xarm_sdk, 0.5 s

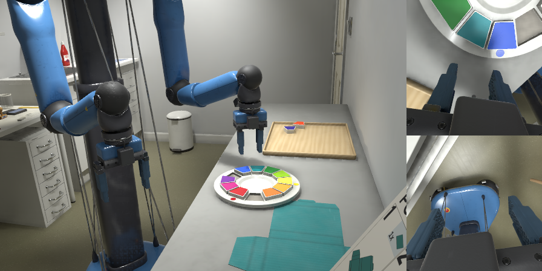R 438 -142 87, 0 0 -100, 0 -100 0, 94. L 399 285 67, 0 -1 -100, -45 -89 1, 47. Camera 1193 -393 474, -80 51 -32, 55 83 -6
right.set_servo_cartesian([438.5, -142.0, 87.4, -179.9, 0.0, -0.1])
right.set_gripper_position(850)
left.set_servo_cartesian([399.1, 284.9, 67.1, 179.6, -0.2, -26.7])
left.set_gripper_position(428)

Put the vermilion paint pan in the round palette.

right.set_servo_cartesian([438.6, -142.0, 87.4, -180.0, 0.0, -0.1])
left.set_servo_cartesian([357.8, 380.1, 65.6, 179.9, 0.1, -13.6])
